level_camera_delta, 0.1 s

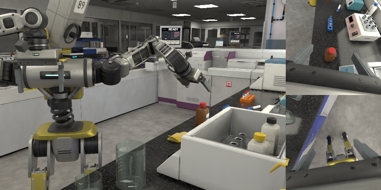R -317 146 751, 0 100 0, -99 0 -14, 110. L 250 203 1095, 58 64 50, 66 0 -75, 110. Camera 416, 0 22 98, 100 0 0

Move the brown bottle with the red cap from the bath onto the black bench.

R500500500 L499498499500500500500
